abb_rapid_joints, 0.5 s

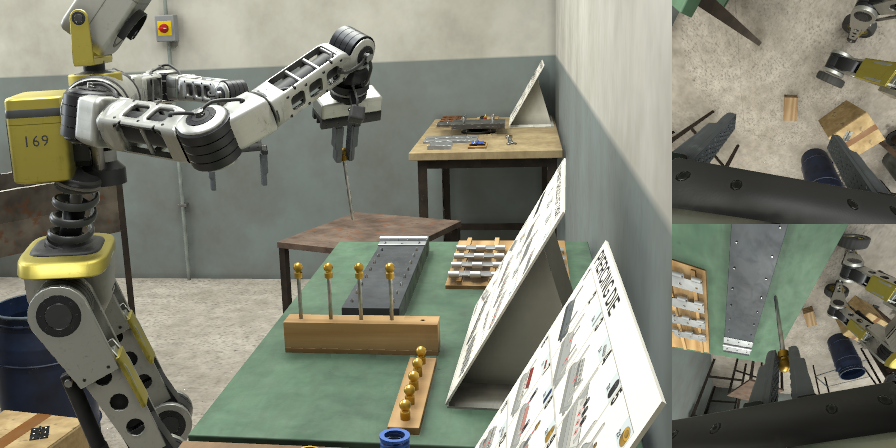R joints 79 49 -54 81 103 -105 -69, 489 -244 271, -5 43 -90, -97 -23 -6, 13. L joints 90 76 -93 134 -92 88 -22, 308 275 143, -1 0 -100, -99 -17 0, 110. Torso joints 430. Base. Camera 270 -1882 511, 12 97 -22, 99 -13 -5
T_ROB_R: MoveAbsJ [79.5,48.8,-54.4,80.7,102.6,-104.6,-68.6], vmax, fine, tool0;
T_ROB_R: g_MoveTo 13.0;
T_ROB_L: MoveAbsJ [90.4,76.5,-93.1,134.3,-91.7,88.3,-22.4], vmax, fine, tool0;
T_ROB_L: g_MoveTo 110.0;
Set_torso [429.8];
Set_base [0.0,0.0,0.0];

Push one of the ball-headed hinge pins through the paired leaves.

T_ROB_R: MoveAbsJ [78.8,44.6,-59.8,94.4,88.8,-99.9,-67.1], vmax, fine, tool0;
T_ROB_R: g_MoveTo 0.1;
Set_base [0.2,0.0,0.0];
